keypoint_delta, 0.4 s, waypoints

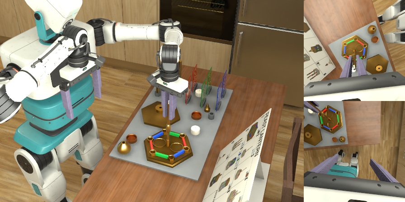R -237 829 1067, 0 100 0, -57 0 -82, 128. L 54 931 1133, 0 100 0, -78 0 62, 17. Base. Camera 1997, -1 61 79, 100 1 0

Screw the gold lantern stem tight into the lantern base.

L499500501494500483508500516 B500500500
